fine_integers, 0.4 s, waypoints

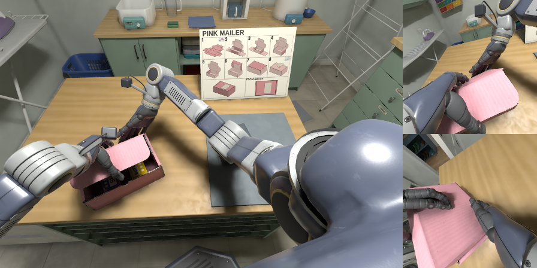R 502 -52 956, -79 37 -49, 61 54 -58, 29, tips 55 104 75, 27 143 98, 4 154 102, -18 145 97, -39 122 87. L 458 24 1004, -3 -27 -96, -100 2 2, 96, tips 16 15 121, 21 -108 123, 4 -111 122, -12 -112 118, -28 -104 102. Base. Head -32 52. Camera 97 -40 1471, 52 -33 -79, -53 -85 0
50248,-5235,95594,-11464,-17409,1771,2948,5539,10391,7459,2705,14299,9779,434,15379,10171,-1766,14464,9729,-3948,12153,8714,45809,2444,100368,20445,-20878,2583,9600,1585,1492,12133,2092,-10801,12251,397,-11099,12219,-1235,-11233,11826,-2805,-10369,10236,0,0,0,-5601,9064

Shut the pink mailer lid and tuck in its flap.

50023,-5129,95505,-11324,-17403,1898,2657,5532,10356,7428,2724,13700,10389,434,15354,10217,-1800,14421,9770,-4046,12351,8318,46145,2466,99141,20424,-21619,2708,9600,1385,1192,12133,2092,-10657,12251,366,-10863,12359,-1246,-11102,11877,-2807,-10357,10243,10,-4,-4,-5586,9061
